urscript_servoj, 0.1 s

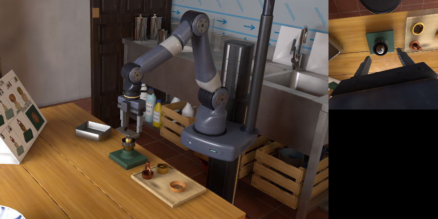R joints 20 29 88 1 64 -17, 469 -149 158, 0 1 -100, 6 100 1, 75. Torso joints 463. Camera 1556 732 786, -77 -52 -36, -57 82 6
servoj([0.3543, 0.4976, 1.5322, 0.0112, 1.1143, -0.3017])
rq_move(80)
set_torso([0.463])

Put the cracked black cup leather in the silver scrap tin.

servoj([0.3710, 0.5295, 1.5336, 0.0012, 1.0829, -0.3490])
